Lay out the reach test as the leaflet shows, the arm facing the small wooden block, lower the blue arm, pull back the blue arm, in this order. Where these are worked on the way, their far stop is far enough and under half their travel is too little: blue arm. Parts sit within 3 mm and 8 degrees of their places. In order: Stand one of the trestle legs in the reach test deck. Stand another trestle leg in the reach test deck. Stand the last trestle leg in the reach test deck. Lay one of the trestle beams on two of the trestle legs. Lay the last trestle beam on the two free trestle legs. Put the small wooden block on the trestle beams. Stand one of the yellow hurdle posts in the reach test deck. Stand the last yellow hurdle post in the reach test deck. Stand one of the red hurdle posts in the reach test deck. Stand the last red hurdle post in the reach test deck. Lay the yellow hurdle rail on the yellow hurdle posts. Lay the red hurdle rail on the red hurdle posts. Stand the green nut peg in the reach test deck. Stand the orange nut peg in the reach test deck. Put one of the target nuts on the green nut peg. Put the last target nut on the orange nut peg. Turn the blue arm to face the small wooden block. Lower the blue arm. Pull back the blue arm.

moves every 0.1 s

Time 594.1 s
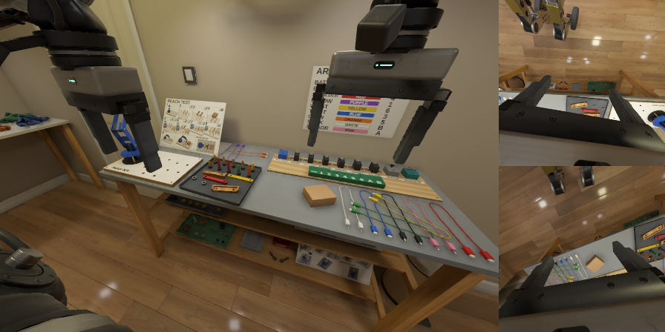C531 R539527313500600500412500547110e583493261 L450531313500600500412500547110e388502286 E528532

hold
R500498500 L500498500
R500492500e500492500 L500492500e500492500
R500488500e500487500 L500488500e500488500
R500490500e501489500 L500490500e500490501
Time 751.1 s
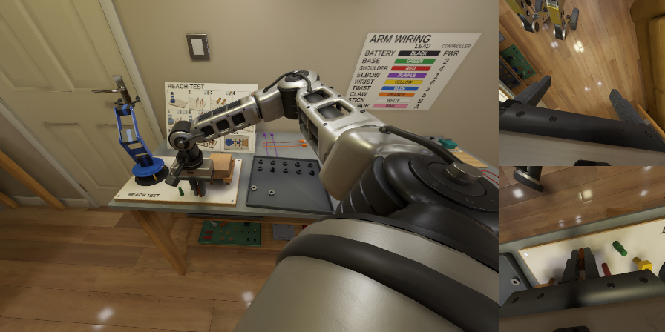C539 R458604346500600500400500505011e526526350 L408528204500600500434500425110e420499138 E452540

R501505500500500500521
hold
hold
hold
R499492500
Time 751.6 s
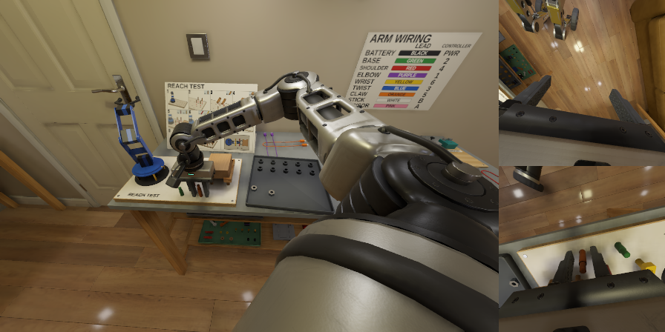C539 R458605346500600500400500505032e526527350 L408528204500600500434500425110e420499138 E452540

R499481501
R500470501
R500461500
R509462500
R526472502500501499500
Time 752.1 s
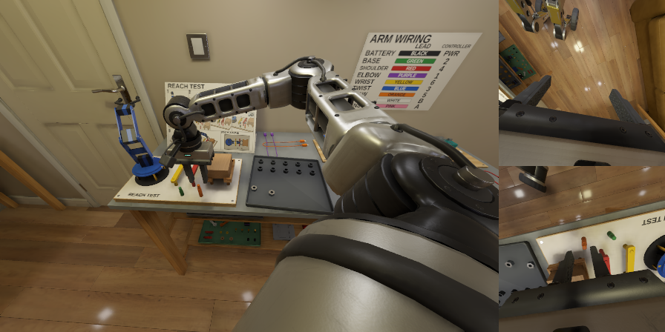C539 R461588346500600501400500505032e530521350 L408528204500600500434500425110e420499138 E452540

R541487502
R550500502499501500500
R554509503e552508492
R554513505e551510488
R553514505
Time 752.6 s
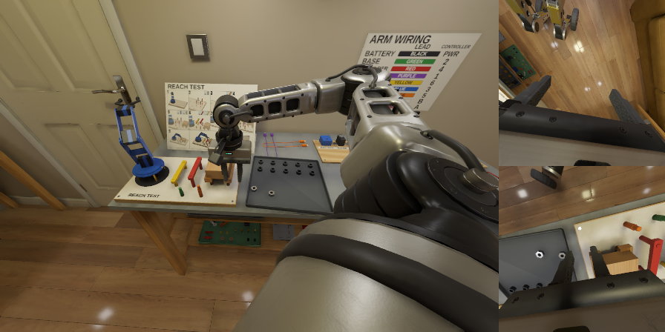C539 R489590348500600500400500506032e557524347 L408529204500600500434500425110e420500138 E452540

R553516503500501499500
R550516502
R546515503500501500500
R539515503
R530515503
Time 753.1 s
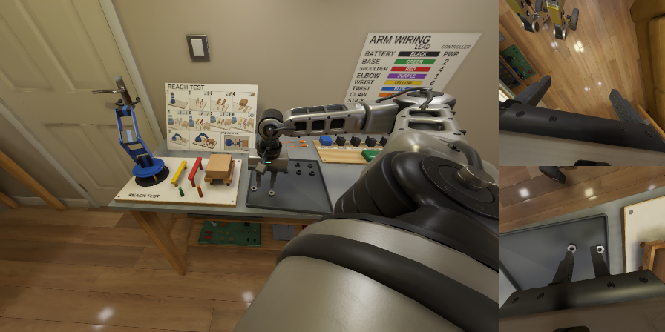C539 R513599350499600500400499507032e581531334 L408529204500600500434500425110e420500138 E452540

R519513503e512507488
R509509501e505505495
R502504500e501502499
R500501500
hold
hold
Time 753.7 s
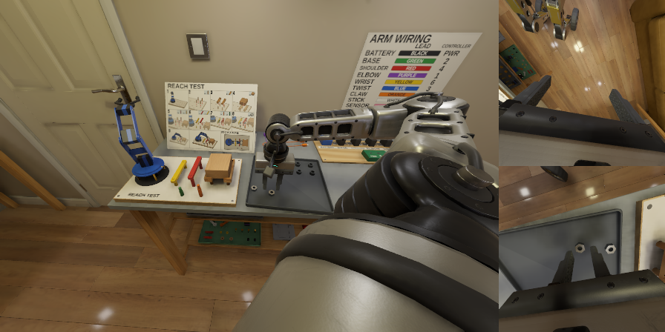C539 R517601350500600500400500507032e585532330 L408528204500600500434500425110e420499138 E452540

R501504500
R502509499500501500500
R502513498
R501514499
R501512500
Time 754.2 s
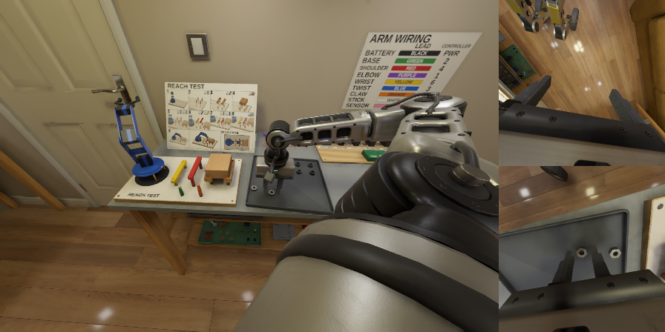C539 R518606350500600500400500508032e584532331 L408528204500600500434500425110e420499138 E452540

R501509500
R501505500
hold
R500500500
R500500500500500500468
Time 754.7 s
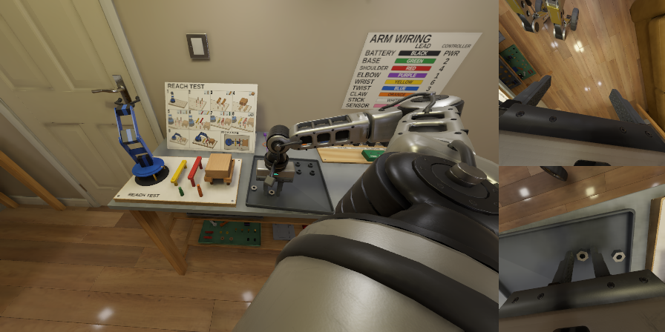C539 R518609350500600500400500508032e584532331 L408528204500600500434500425110e420499138 E452540

hold
hold
hold
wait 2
R500492500
R498483500
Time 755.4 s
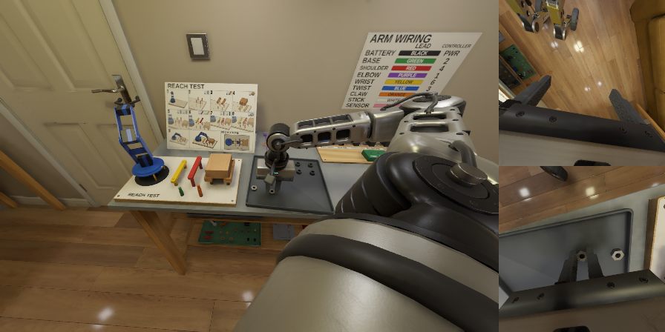C539 R518608350500600500400500508018e585532331 L408528204500600500434500425110e420499138 E452540

R489477500
R477474500
R465476500500499499500
R456481499
R450486497500499500500e454483528 Le500500499
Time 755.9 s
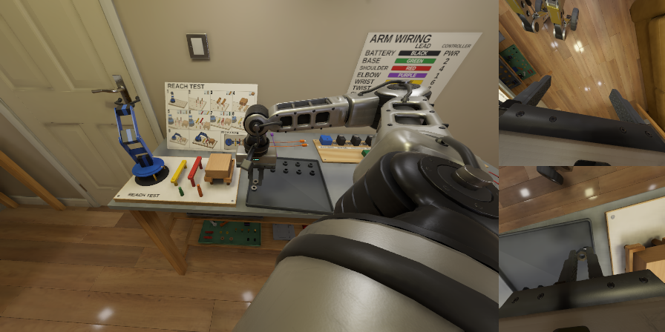C539 R501595349501600500400501507018e574529339 L408528204500600500434500425110e420499138 E452540

R447490496
R446492498
R447494499
R448494498
R449494496500499501500
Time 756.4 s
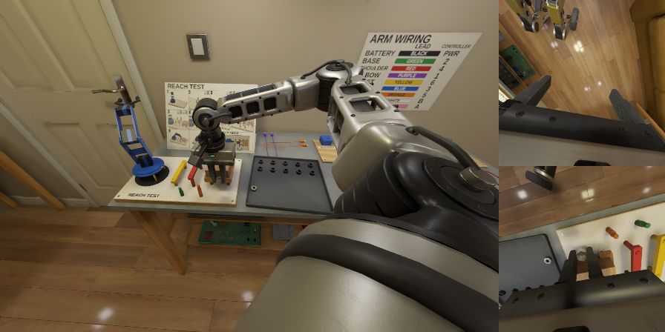C539 R472591348501600500400501507018e545522349 L408528204500600500434500425110e420499138 E452540

R450494495
R450494496e451494499
R452497498500499500500e453496496
R456500500e456498493
R465504499e466502493
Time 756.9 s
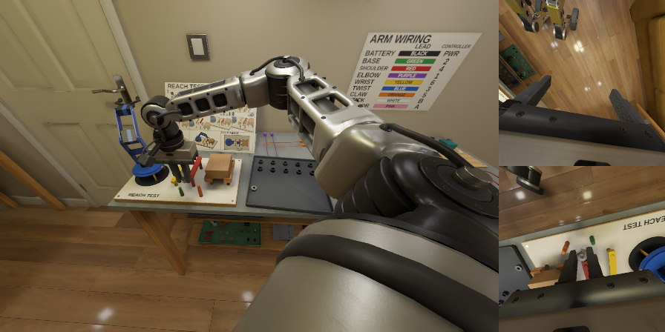C539 R446589346501600500400501505018e518520348 L408528204500600500434500425110e420499138 E452540

R474506498
R487508499
R497509501
R501508501
R501506500
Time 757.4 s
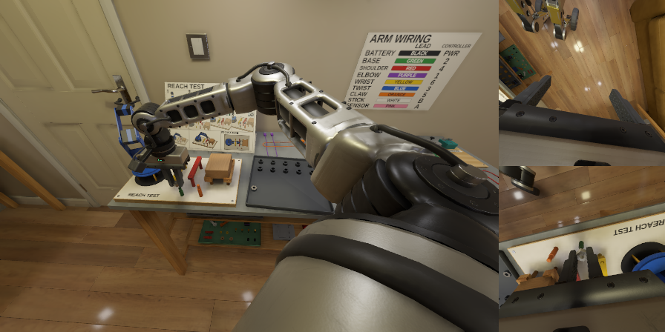C539 R441594346500600500400500505018e511522347 L408528204500600500434500425110e420499138 E452540

R501504500
R501503500
hold
hold
hold
R501504500
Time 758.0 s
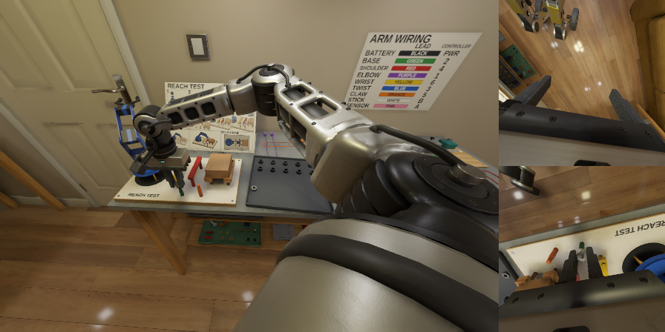C539 R441595346500600500400500505018e511523347 L408528204500600500434500425110e420499138 E452540

R502507500
R502508500
R501508500
R500511500
R500512501
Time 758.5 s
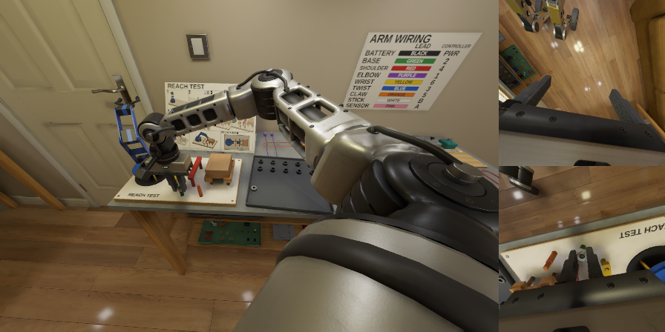C539 R442600346501600500400501505018e511525347 L408528204500600500434500425110e420499138 E452540

R500508501
hold
hold
hold
R501502500500500500521
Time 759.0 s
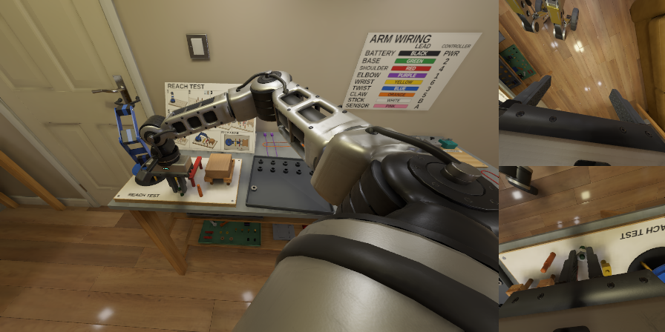C539 R442601346500600500400500505019e511526347 L408528204500600500434500425110e420499138 E452540

hold
hold
R500499500
R500492500
R499481500
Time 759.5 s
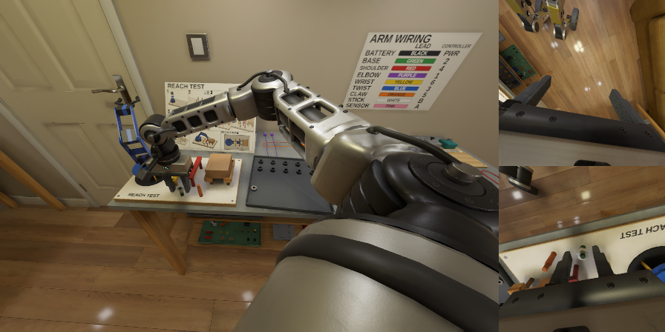C539 R442599346500600500400500505039e512526347 L408528204500600500434500425110e420499138 E452540

R501472501502499502500
R506468502505498504500
R518471505507497506495
R534478508507496508500
R544486509507497508485
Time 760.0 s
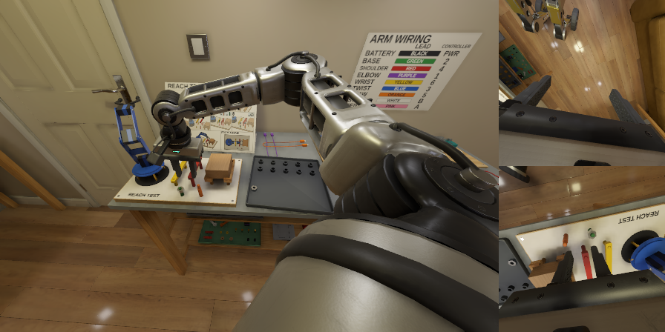C539 R453585349489599510401489500022e526519349 L408528204500600500434500425110e420499138 E452540

R547491509507497507500
R546494508507497507488
R546496508507497507500
R547499507507497507490
R546502507507496507500
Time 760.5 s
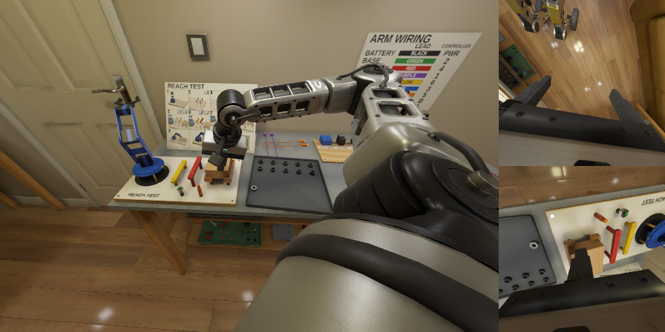C539 R476582353475595522403477492000e561523345 L408528204500600500434500425110e420499138 E452540

R546507507507496507500
R546512507506497507500
R541518506506497508500
R532524505507497508500e539518459
R519526504506498507500e524513471
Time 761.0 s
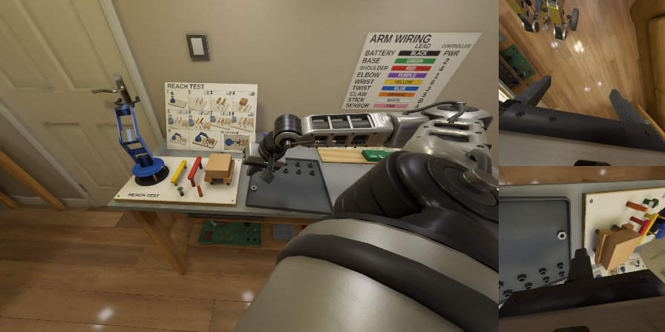C539 R499592356459585532409463481000e590535325 L408528204500600500434500425110e420499138 E452540

R506524503505498506500
R499519502503498504500
R499512500
R500507500
hold
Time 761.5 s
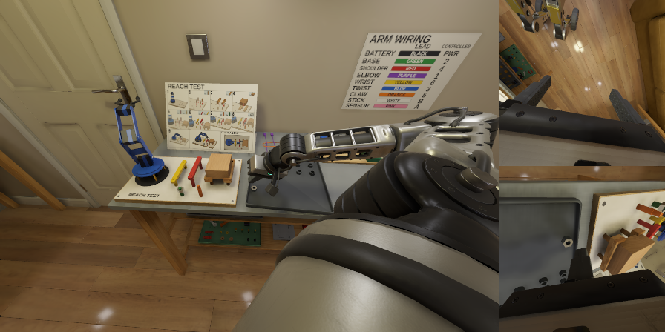C539 R499599357454582534411459478000e593536322 L408528204500600500434500425110e420499138 E452540

R499501500
hold
R500500500
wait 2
R502507501
R504514501e498495503
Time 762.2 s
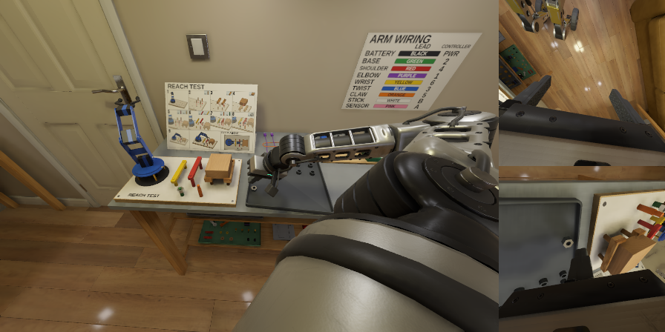C539 R500601357454582534411460478000e592536322 L408528204500600500434500425110e420499138 E452540

R503515500e498494504
R501511500e497497504
R500506500e498498503
R500504500
hold
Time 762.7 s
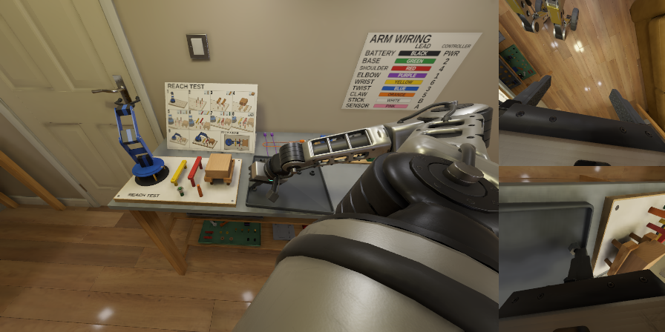C539 R500606357454582534411459478000e591534324 L408528204500600500434500425110e420499138 E452540

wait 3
R501501500
R504500498
R507500496
R509499494
R510500492
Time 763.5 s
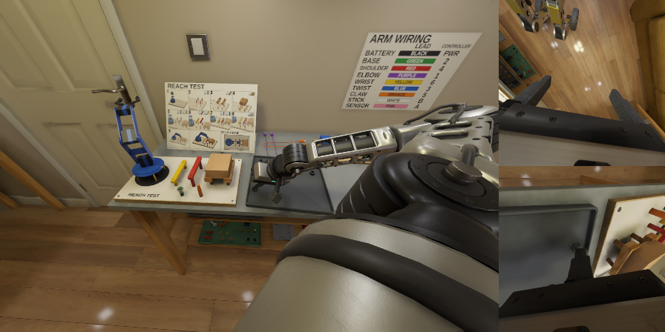C539 R503605356454582534411459478000e593534321 L408528204500600500434500425110e420499138 E452540

R509501493
R507501496
R503500499
R501498500
hold
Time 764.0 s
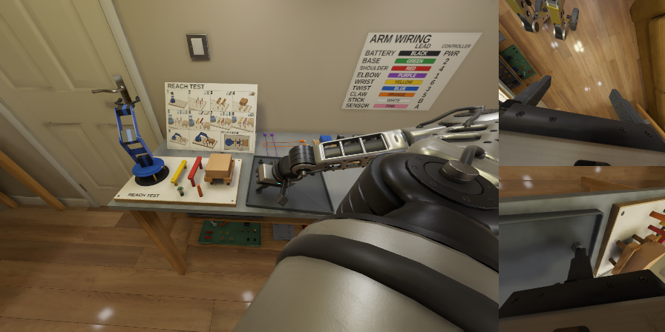C539 R506605354454582534411459478000e596534317 L408528204500600500434500425110e420499138 E452540

hold
hold
R500495501
R500490501
R500487500
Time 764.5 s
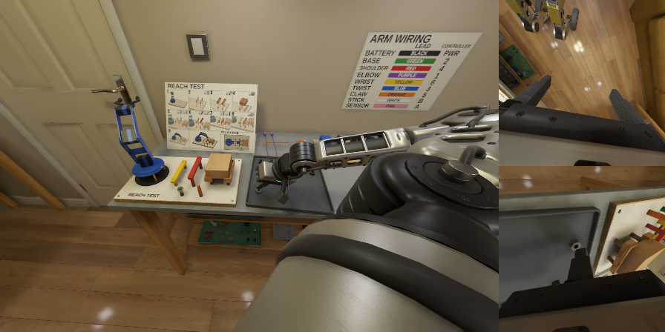C539 R506602354454582534411459478000e596533316 L408528204500600500434500425110e420499138 E452540

R500486500500501499500
R501489500497502495500
R503494499493504491514
R502496499491504490511
R501495500490504489515
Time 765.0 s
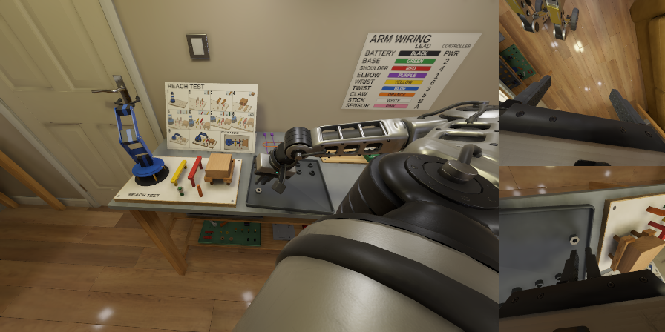C539 R507597354465589529406468485014e594532320 L408528204500600500434500425110e420499138 E452540

R499495500490505489500
R498498500490505489519
R498502500491504489500
R499505500491504490500
R501507499490505490500
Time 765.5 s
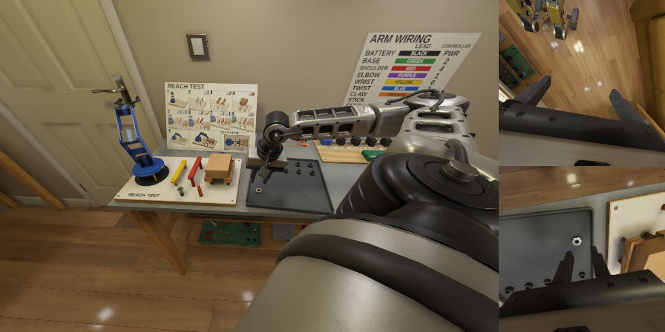C539 R506597354486598513401486498032e583531332 L408528204500600500434500425110e420499138 E452540

R502507498490504490500
R502506498492503491500
R501504499494503493500
R501505500
R500505500499501499500
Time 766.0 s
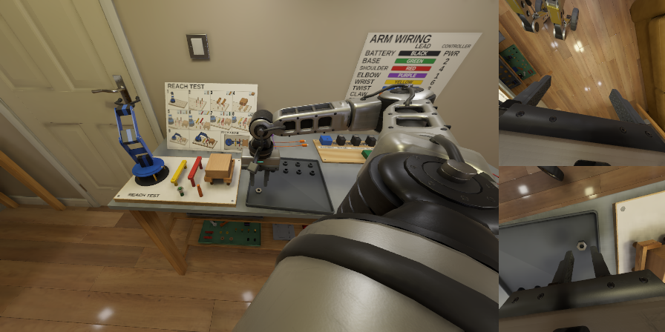C539 R507600353500600501400500505032e576531338 L408528204500600500434500425110e420499138 E452540

R500504500
hold
R500500500
hold
R500499500500499500500
R501498500500493500500
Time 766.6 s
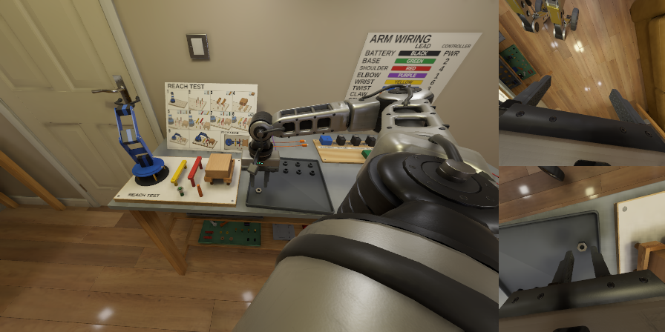C539 R507601353501600500400501503032e575531338 L408528204500600500434500425110e420499138 E452540

R501496499500488500500
R500494499500486500500
R499494500500485500500
R499497499500485500500
R500500499500486500500
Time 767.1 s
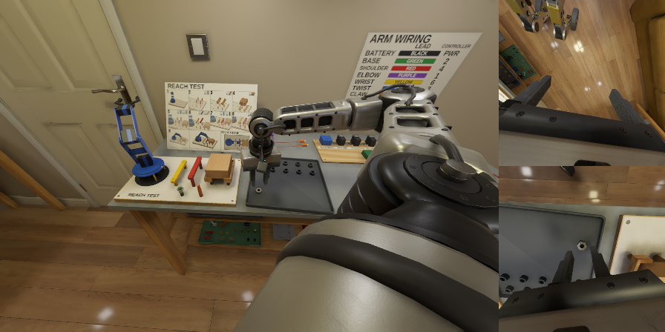C539 R507599352500600500403500476032e576531338 L408528204500600500434500425110e420499138 E452540

R500503500500486500500
R500504500500486500500
R500505500500491500500
R500505501
R500504501
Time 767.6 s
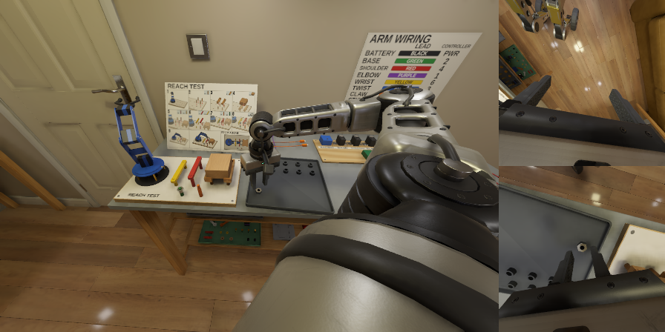C539 R507601353500600501408500461032e576531338 L408528204500600500434500425110e420499138 E452540

hold
hold
hold
R499509499500502500500
R499518499500503500500
R500519500
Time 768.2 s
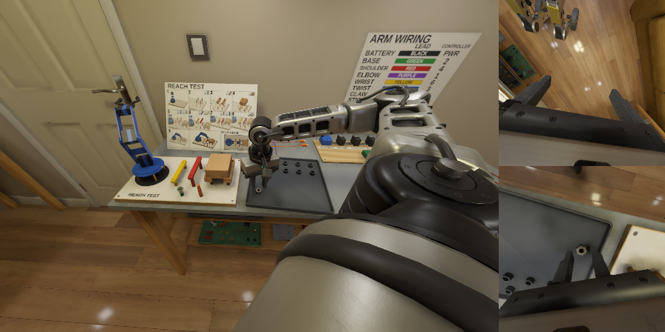C539 R506604352500600500407500463032e574531339 L408528204500600500434500425110e420499138 E452540

R500514500
R500507500
hold
hold
R500500500500500500468
hold
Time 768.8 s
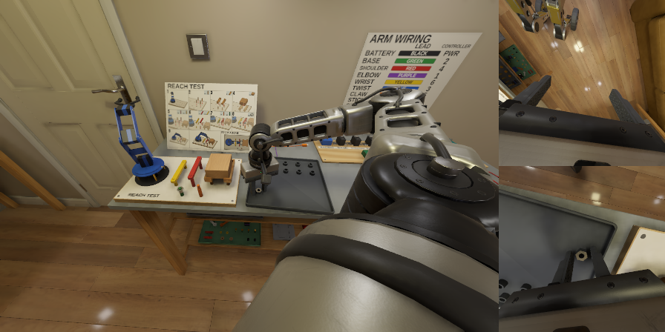C539 R507609352500600500407500464032e574532339 L408528204500600500434500425110e420499138 E452540

hold
hold
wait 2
R499492499
R497484499500501500500
R486478498500504500500e491493505 Le500500500
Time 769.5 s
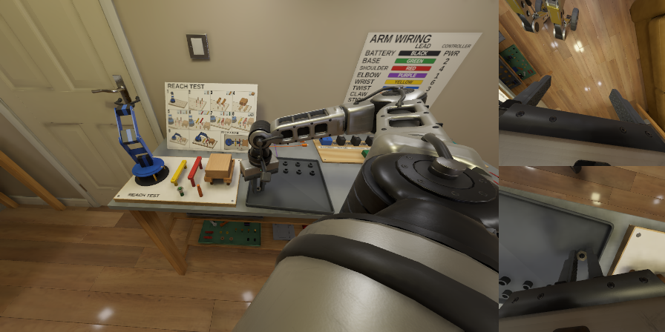C539 R506606352500600501407500464018e574531339 L408528204500600500434500425110e420499138 E452540

R472474497500508500500
R462471496500510500500
R457473494499510500500
R454475493500510500500
R453478493500510500500
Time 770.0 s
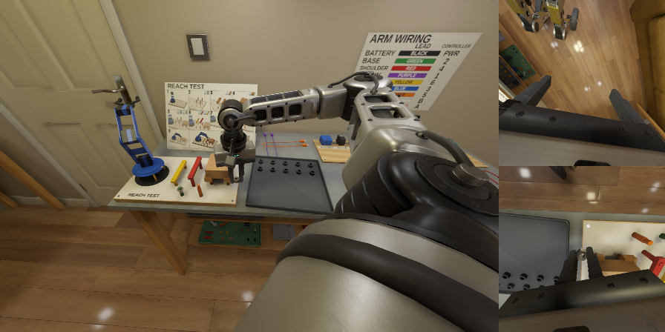C539 R486591349501600500402501481018e557526347 L408528204500600500434500425110e420499138 E452540

R451479493500510500500
R451480494500509501500
R453483495500509501500
R458489496500510500500
R474503496500508500500
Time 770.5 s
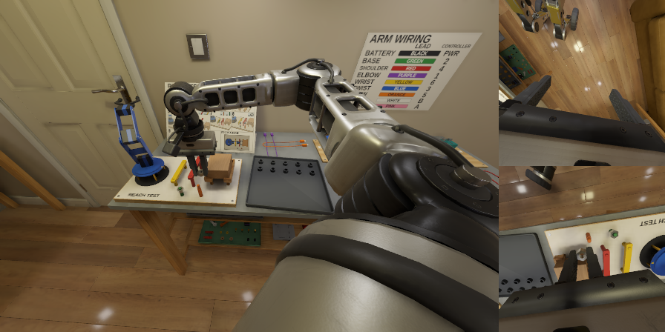C539 R460582346501600500400501499018e532522350 L408528204500600500434500425110e420499138 E452540

R492517497500506501500
R500519499
R501514500e499501500
R500510500e499500500
R501507501
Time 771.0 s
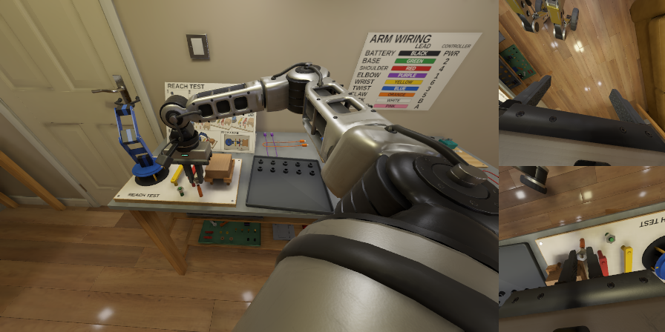C539 R458589345500600500400500505018e529524350 L408528204500600500434500425110e420499138 E452540

R501504501
R500503500
hold
hold
R501500500
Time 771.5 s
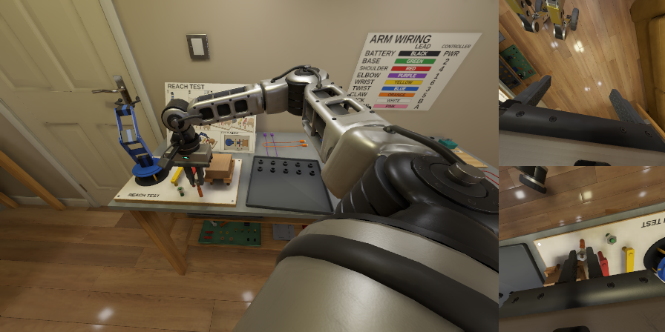C539 R458591345500600500400500504018e529525350 L408528204500600500434500425110e420499138 E452540

hold
R500500500
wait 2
R500502500
R499505501
R499507501
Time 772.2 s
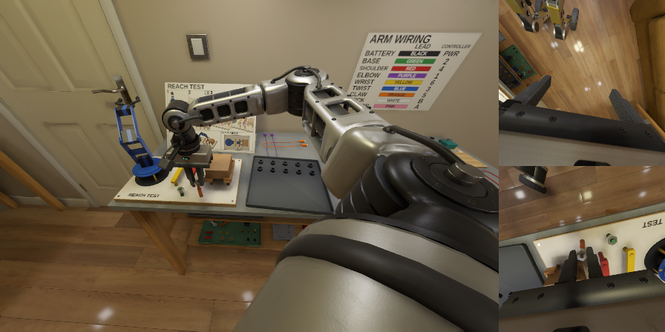C539 R458592346500600500400500504018e529525350 L408528204500600500434500425110e420499138 E452540

R500509500
R500512500
R500513499
hold
R501502500
